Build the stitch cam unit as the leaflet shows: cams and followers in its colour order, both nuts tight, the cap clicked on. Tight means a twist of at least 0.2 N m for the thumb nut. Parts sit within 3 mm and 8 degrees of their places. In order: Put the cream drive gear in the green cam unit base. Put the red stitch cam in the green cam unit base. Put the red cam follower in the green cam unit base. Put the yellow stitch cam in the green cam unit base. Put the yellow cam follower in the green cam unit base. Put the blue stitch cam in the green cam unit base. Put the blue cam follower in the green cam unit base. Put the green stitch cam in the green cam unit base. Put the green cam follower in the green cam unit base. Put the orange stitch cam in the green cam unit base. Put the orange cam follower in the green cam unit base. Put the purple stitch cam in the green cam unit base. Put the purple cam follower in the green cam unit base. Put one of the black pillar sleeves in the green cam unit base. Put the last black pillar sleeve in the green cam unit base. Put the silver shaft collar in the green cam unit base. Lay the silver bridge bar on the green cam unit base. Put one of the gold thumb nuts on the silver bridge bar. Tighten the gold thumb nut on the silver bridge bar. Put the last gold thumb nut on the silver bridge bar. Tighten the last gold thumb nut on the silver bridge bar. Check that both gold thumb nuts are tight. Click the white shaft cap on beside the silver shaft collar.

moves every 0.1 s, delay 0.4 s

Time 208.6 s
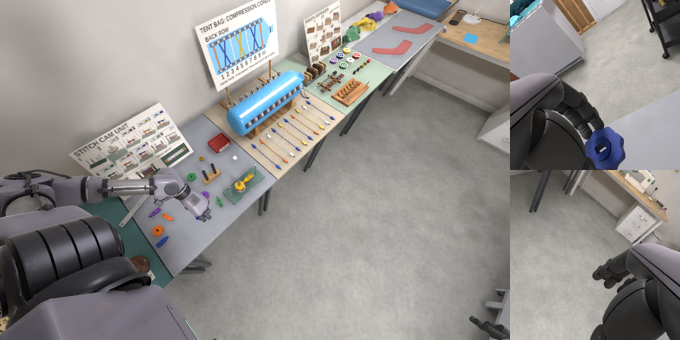C562 R630645213500600501570500571096t515488623i526605624m505606625r484606622l460602603e574612124 L446698308500600500419500559042t515485624i523427626m505428625r488458556l472461551e372603289 E545562

L520489519500506500500
L520488520500505500500
L519489520500505500500
L519491521501505500500
L519493521501504500500
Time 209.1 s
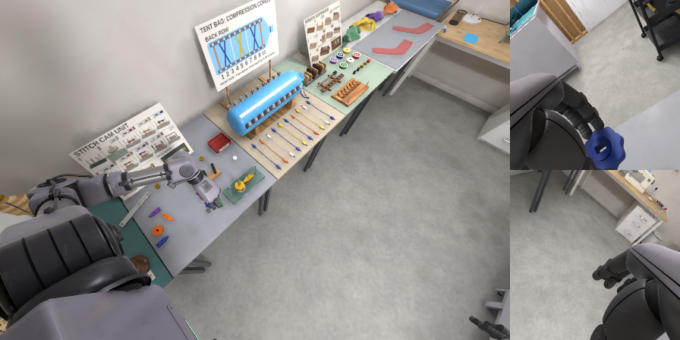C562 R630645213500600500570500571096t515488623i526605624m505606625r484606622l460602603e574612124 L456693317500600500426500567042t515485624i523426626m505428625r488457556l472460550e379613290 E545562

L521497521
L522499523
L524501523
L524500524500500501500
L525500524
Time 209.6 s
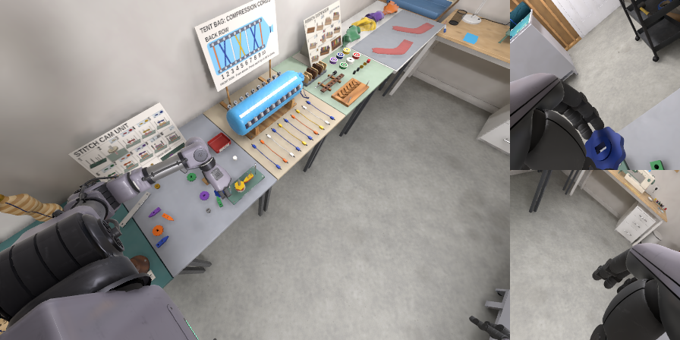C562 R630646213500600500570500571096t515488623i526605624m505606625r484606622l460602603e574612124 L467688329500600500431500573042t515485624i523426626m505428625r488457556l472460550e395628293 E545562

L525500524
L521503520
L516506514
L509508508
L503507503
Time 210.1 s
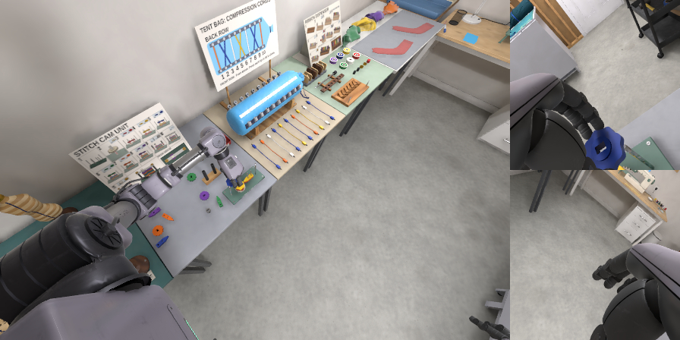C562 R630645213500600500570500571096t515488623i526605624m505606625r484606622l460602603e574612124 L478688340499600500431500573042t515485624i523426626m505428625r488457556l472460550e413636296 E545562

L500505500
hold
hold
hold
L499501502500501499500
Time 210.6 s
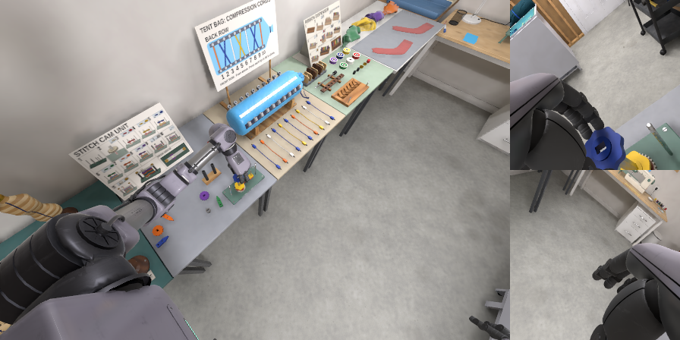C562 R630645213500600501570500571096t515488623i526605624m505606625r484606622l460602603e574612124 L483692345499600500431499573042t515485624i523426626m505428625r488457556l472460550e426639298 E545562

L499503502499501498500
L499508502
L500512501
L500514500
L500513500
L500511500
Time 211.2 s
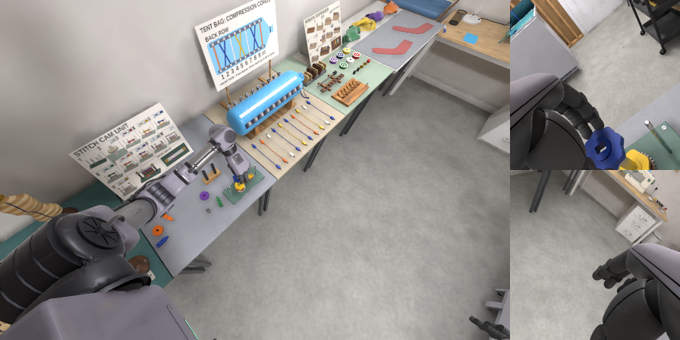C562 R630645213500600501570500571096t515488623i526605624m505606625r484606622l460602603e574612124 L483692346500600500432501573042t515485624i523426626m505428625r488457556l472460550e426638299 E545562

L501510500
L500508500
L499509500
L499511500
L499515500
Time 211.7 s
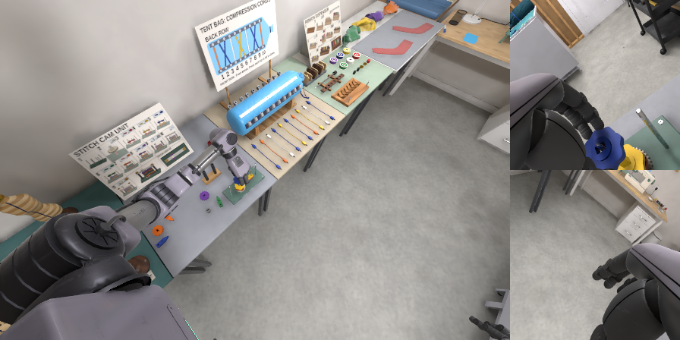C562 R630645213500600501570500571096t515488623i526605624m505606625r484606622l460602603e574612124 L483699346501600499432501573042t515484624i523426626m505428625r488457556l472460550e429639298 E545562

L500516500
L500516500
L500516500
L500514500
L501509500
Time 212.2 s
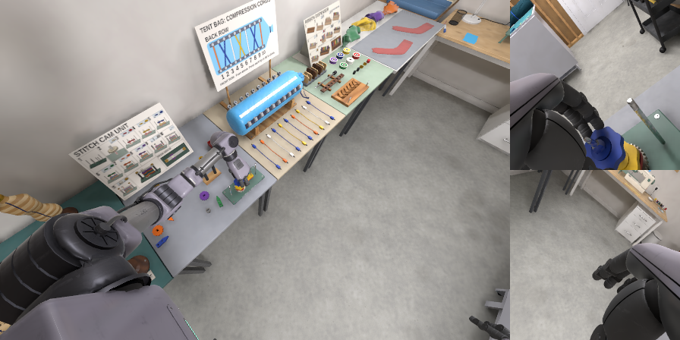C562 R630645213500600501570500571096t515488623i526605624m505606625r484606622l460602603e574612124 L483704346501600499432501573042t515484624i523426626m505428625r488457556l472460550e431640297 E545562

hold
hold
hold
Lt500494500i500504499m500503499
Lt500499500i500501500m500501500
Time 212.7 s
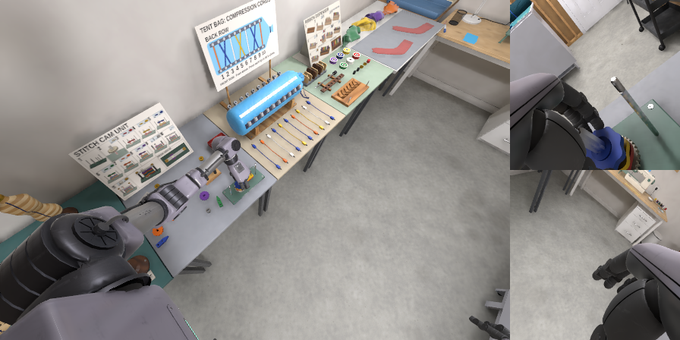C562 R630645213500600501570500571096t515488623i526605624m505606625r484606622l460602603e574612124 L483712346501600499432501573042t515484624i523426626m505428625r488457556l472460550e436641297 E545562

Lt500501500i500499500m500499500
hold
Lt501500500i500499500m500498500
Lt500501500i500498500
Lt500504500i501495500m500495500
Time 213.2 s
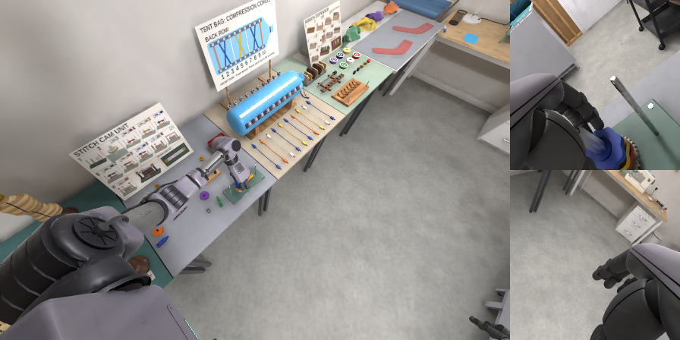C562 R630645213500600501570500571096t515488623i526605624m505606625r484606622l460602603e574612124 L483712346501600499432501573044t515486624i523426626m505428625r488457556l472460550e436641297 E545562

Li501494500m500494500r500502505l500501504
Lt500501500i500496500r500503506l501503505
Lt500498500i500499499r500502508l501502506
Lt500497500l500501505
Lr500500504l500500504
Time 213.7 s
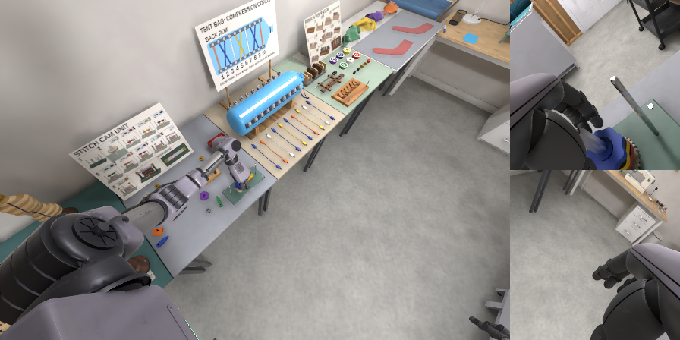C562 R630645213500600501570500571096t515488623i526605624m505606625r484606622l460602603e574612124 L483712346501600499432501573051t515489624i523422626m505423625r488457556l472460550e436641297 E545562

hold
hold
L499494500
L499487500
L499477500
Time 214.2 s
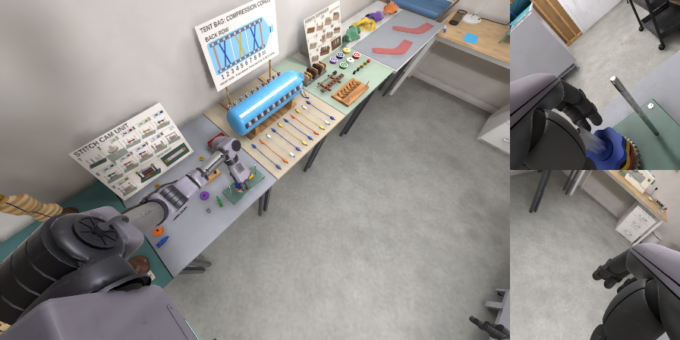C562 R630645213500600501570500571096t515488623i526605624m505606625r484606622l460602603e574612124 L483712346501600499432501573052t515487624i524420625m505420625r489460565l473462559e436641297 E545562

L500470500t500501500m500499500
L500466501
L500466501
L500468500500499500500
L498472498500497500500t500498500i500501500m500502500
L497482497499491500500t500495500i500502500
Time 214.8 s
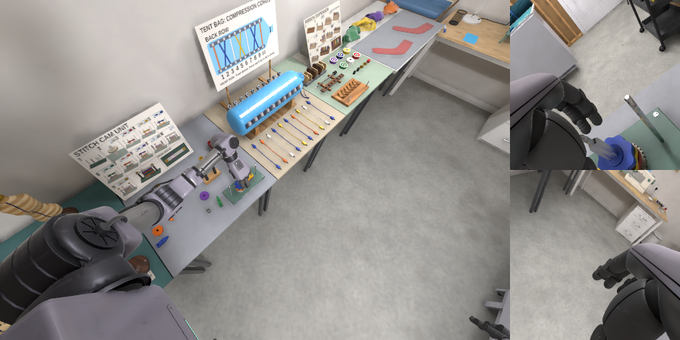C562 R630645213500600501570500571096t515488623i526605624m505606625r484606622l460602603e574612124 L483703345501600500432501573053t515487624i524419625m505420625r489460566l473462559e431640297 E545562

L498492497499485500500t500499500
L497498496499481500500t500498500m500501500
L497499496500481500500t500494499i500503500m500504499r500500499l500500499
L496500496500481500500t500498500m500503500r500500501l500500501
L497500495500481500500t500497500m500502500r500500499l500500499
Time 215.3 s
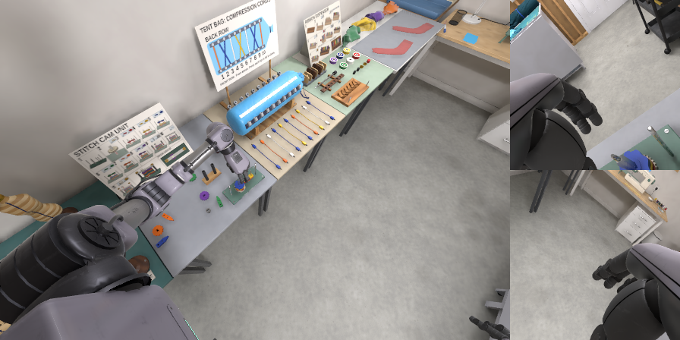C562 R630645213500600501570500571096t515488623i526605624m505606625r484606622l460602603e574612124 L482688345500600500426500567049t515485624i523421625m505420625r489460566l473462559e419637298 E545562

L496500495500481500500t500501500r500500501l500500501
L496500495500481500500t500499500m500501500
L496500495500481500500t500495499i500503500m500503499r500500499l500500499
L496500495500481500500t500498500m500503500r500500501l500500499
L496500494500481500500t500500501i500500501m500501500r500500501l500500501
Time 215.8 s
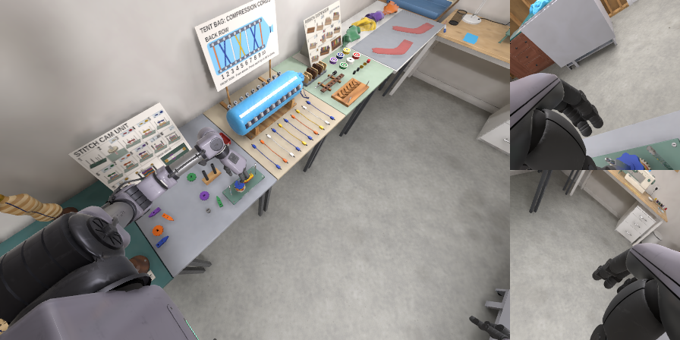C562 R630645213500600501570500571096t515488623i526605624m505606625r484606622l460602603e574612124 L481688343500600499408500539043t515481624i523424625m505424625r489460565l473462559e406634294 E545562

L496500494500481500500t500497500i500502500m500502500r500500499l500499500
L497499495501481500500t500500501i500501500m500501500r500500499l500500501
L497499495501481500500t500497500i500505500m500504500
L497500495500482500500i500502500m500501500
L496500495500481500500t500492498i500504499m500503499r500500499l500500498
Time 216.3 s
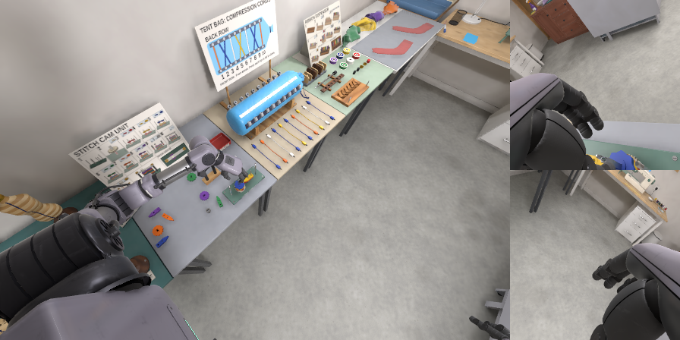C562 R630645213500600501570500571096t515488623i526605624m505606625r484606622l460602603e574612124 L479688340500600499400500509038t515479624i523426625m505426625r489460566l473463559e398632289 E545562

L496500494500481500500t500498500i500502500m500502500r500500501l500500499
L496500494500481500500t500498500i500502500m500501500
L496500494500481500500t500502501i500500501l500500501
L495500493501481500500m500500501
L495500493501481500500
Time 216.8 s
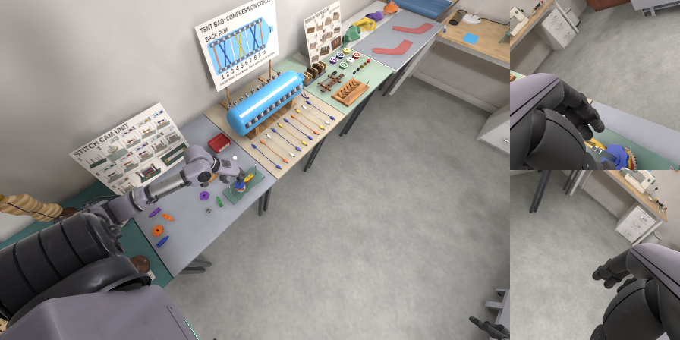C562 R630645213500600501570500571096t515488623i526605624m505606625r484606622l460602603e574612124 L477687338500600499403499475031t515475624i523430625m505429625r489460565l473462559e393632280 E545562

L495501494500481500500m500501500
L495501494500481501500
L495501494500481501500
L495501494500481500500
L495500494500481500500
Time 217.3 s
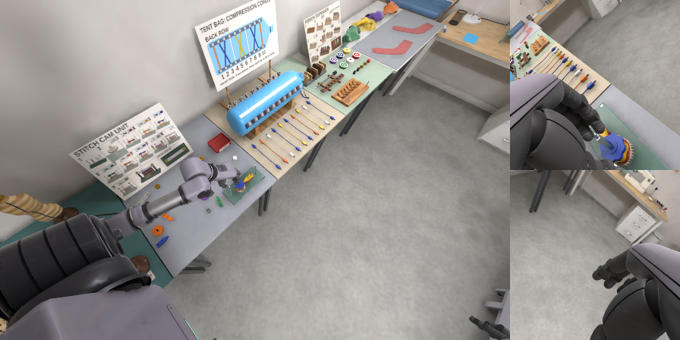C562 R630645213500600501570500571096t515488623i526605624m505606625r484606622l460602603e574612124 L475687335500600499417500444029t515475625i522431626m505430626r489460566l473462559e393636269 E545562

L495500494500481500500
L495500493500481501500
L494501493500481501500
L493502493500481500500
L489504491500482500500
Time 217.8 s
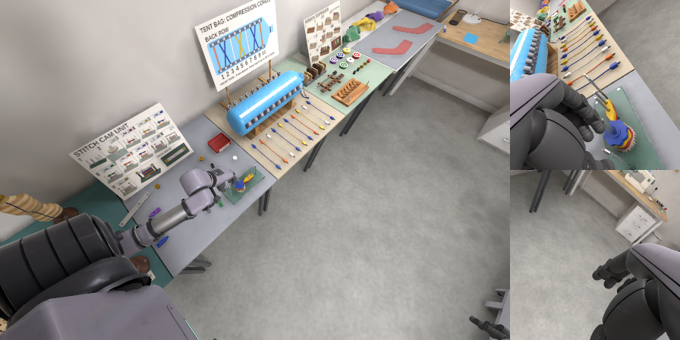C562 R630646213500600501570500571096t515488623i526605624m505606625r484606622l460602603e574612124 L472687332501600499440499420029t515475625i522431626m505431625r489460566l473462559e398641256 E545562

L486505488500482501500
L484506486500481501500
L484506487500480500500
L483506487500481500500
L483506487500481501500
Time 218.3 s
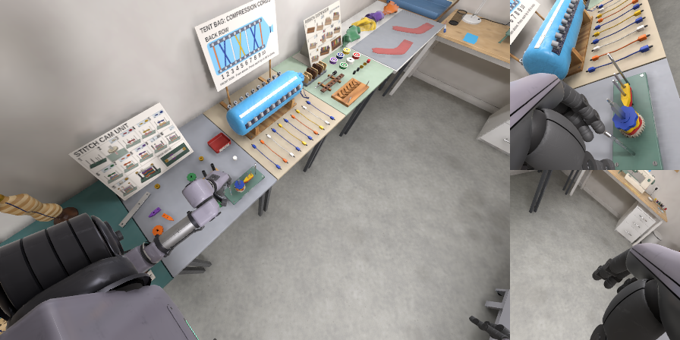C562 R630645213500600501570500571096t515488623i526605624m505606625r484606622l460602603e574612124 L468688328501600499470499405029t515475625i522431626m505431625r489460566l473462559e406645244 E545562

L484506486500481501500
L484505487500481500500
L483506487500481500500
L482507486500482501500
L480508484500482501500
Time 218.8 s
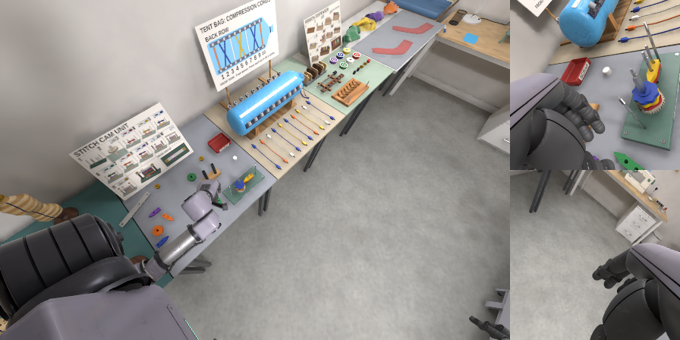C562 R630645213500600501570500571096t515488623i526605624m505606625r484606622l460602603e574612124 L460691321501600499504499400029t515475625i522431626m505431625r489460566l473462559e410644232 E545562

L478509484500483500500
L471513481500485500500
L465516478500487500500
L463517476500488501500
L463517476500487500500
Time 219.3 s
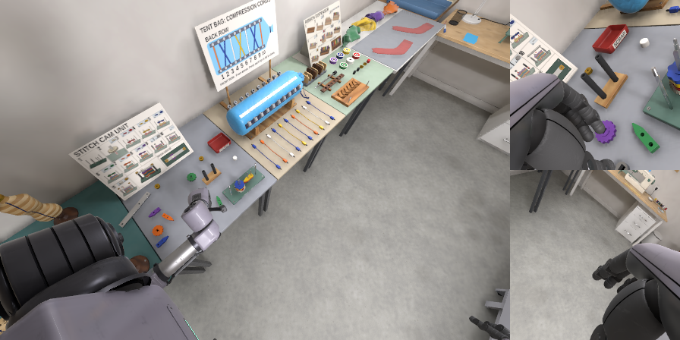C562 R630645213500600501570500571096t515488623i526605624m505606625r484606622l460602603e574612124 L451694313501600500536499407029t515475625i522431626m505431625r489460566l473462559e411642225 E545562

L465516476500487500500
L464516476500488500500
L465516477500490500500
L464516477499491500500
L467513480500494500500
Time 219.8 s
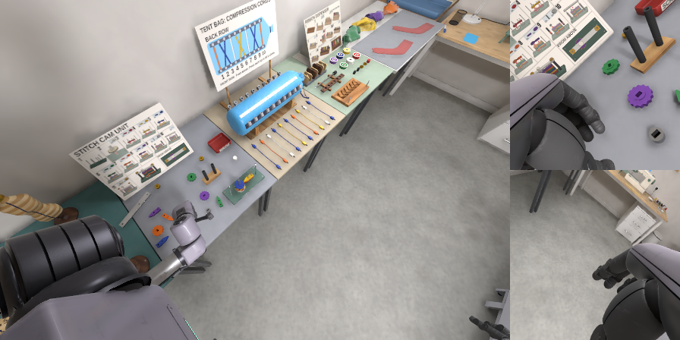C562 R630645213500600501570500571096t515488623i526605624m505606625r484606622l460602603e574612124 L434702302501600500558499419029t515475625i522431626m505431625r489460566l473462559e401634218 E545562

L470510482500497501500
L470508482500498501500
L470508482500498500500
L469509481500498500500
L471509482500498500500
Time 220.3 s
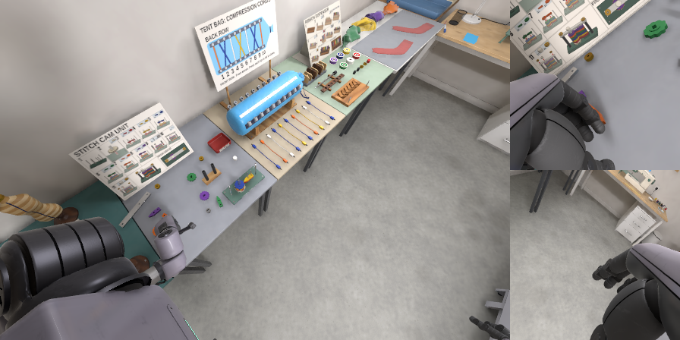C562 R630645213500600501570500571096t515488623i526605624m505606625r484606622l460602603e574612124 L417709291501600500571499430029t515475625i522431626m505431625r489460566l473462559e390624215 E545562

L476510485
L483511488500499500500
L491510494500499500500
L497507498
L500504500
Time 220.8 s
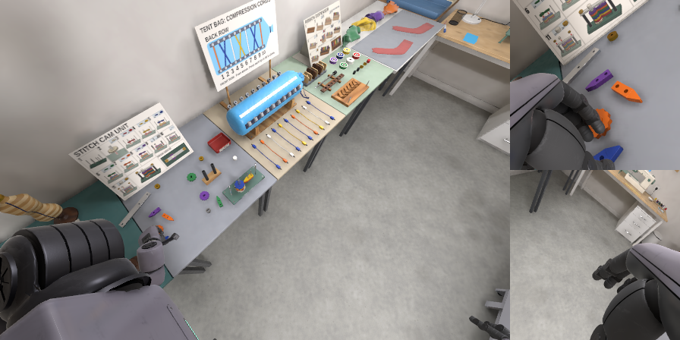C562 R630645213500600501570500571096t515488623i526605624m505606625r484606622l460602603e574612124 L401714281501600500573500432029t515475625i522431626m505431625r489460566l473462559e382615213 E545562

hold
hold
hold
L500502500
L499504500
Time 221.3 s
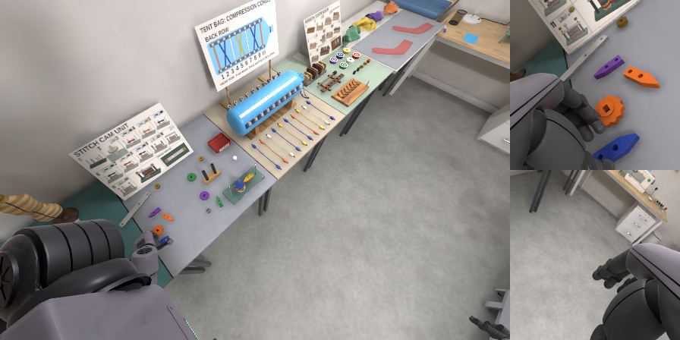C562 R630645213500600501570500571096t515488623i526605624m505606625r484606622l460602603e574612124 L397718278501600500574500433029t515475625i522431626m505431625r489460566l473462559e381614213 E545562

L499506501
L499508501
L499509501
L499509500
L500507501
L500506500
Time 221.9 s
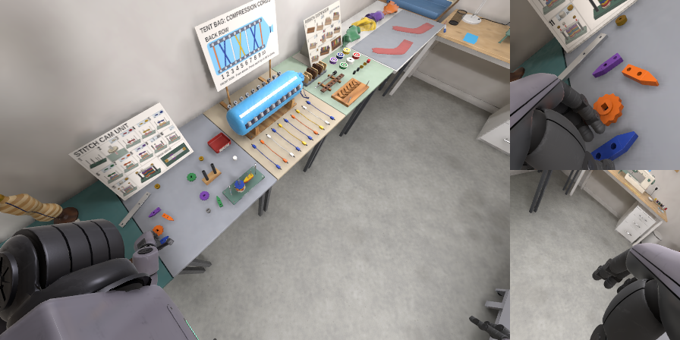C562 R630645213500600501570500571096t515488623i526605624m505606625r484606622l460602603e574612124 L396720278501600500574500433029t515475625i522431626m505431625r489460566l473462559e382615214 E545562

hold
hold
Li500501499
hold
Lt500498500i500503500m500501500
